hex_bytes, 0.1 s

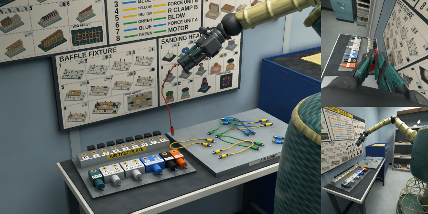R 84 575 1690, -78 59 -22, -26 1 97, 13. Base. Camera 931, -1 41 91, 100 2 0

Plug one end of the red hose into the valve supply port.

8B27A98AE8398DE7E4FFF800800800
